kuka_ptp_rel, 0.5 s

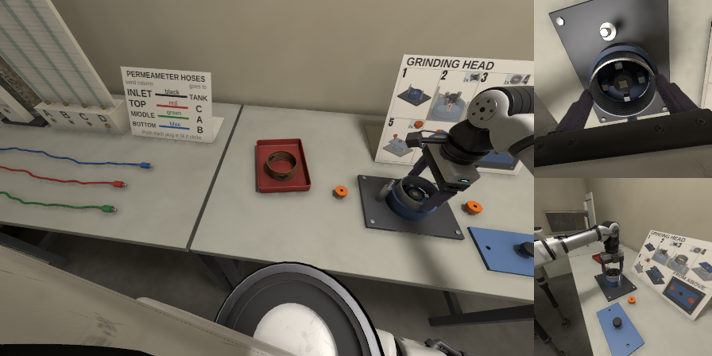R joints 88 98 -79 108 102 -98 -77, 630 -253 78, 0 0 -100, 99 15 0, 89. Torso joints 505. Base. Camera 242 22 490, 59 18 -78, 29 -96 0

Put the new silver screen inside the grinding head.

PTP_REL {A1 0.18, A2 -0.64, A3 -0.48, A4 0.57, A5 -0.61, A6 0.39, A7 0.25}
GRIP(108.3)
